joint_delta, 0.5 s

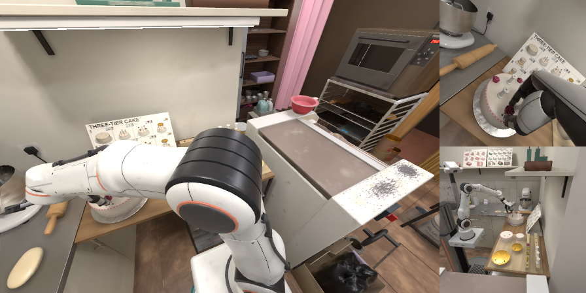R joints -56 11 104 -53 54 58, 469 449 1054, 0 0 -100, 99 11 0, 11, tips 22 43 176, 22 88 178, 9 64 89, -15 61 79, -31 59 72. Torso joints 525. Base. Camera 19 129 1599, 70 -26 -66, -35 -94 0

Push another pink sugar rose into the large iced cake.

R503505507499488510489t501507498i501493498m500500501r500500500l501500500 B500500500
